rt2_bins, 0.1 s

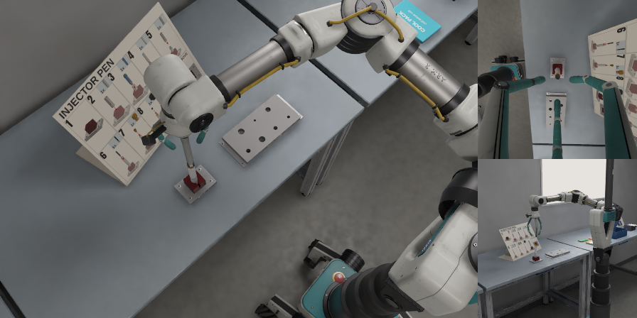R 577 128 240, 0 0 -100, 84 -55 0, 59, tips 0 -36 199, 31 18 199, -31 18 199. Base. Camera 189 381 1208, 27 -30 -92, -75 -67 0

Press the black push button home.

0 128 128 129 128 128 128 169 128 128 128 128 128 128 128 128 128 128 128 128
